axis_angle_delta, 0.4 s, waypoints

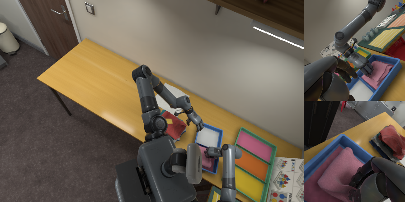R 503 -1 857, 10 -10 -99, -70 70 -14, 1, tips 18 42 121, 25 59 124, 6 60 123, -14 58 121. L 421 215 1008, 12 -23 -96, -46 85 -26, 60, tips 17 -9 124, 27 -84 125, 6 -85 125, -16 -85 121. Base. Camera -136 -46 2115, 28 43 -86, 92 -37 11

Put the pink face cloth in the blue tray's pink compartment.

right position: -0.2 0.2 0.0; rotation: -0.51 -0.86 0.08 0.1; gripper: 0.0; thumb: 0.4 2.8 -1.5; index: -0.2 -2.1 -0.8; middle: 0.0 -1.2 -0.3; ring: 0.0 -0.4 0.0
left rotation: -0.29 -0.61 0.74 0.3; gripper: 6.0; thumb: 0.0 -0.1 0.0; index: 0.0 0.0 0.0; middle: 0.0 0.1 0.0; ring: 0.0 0.1 0.0
base: 0.0 0.0 0.0
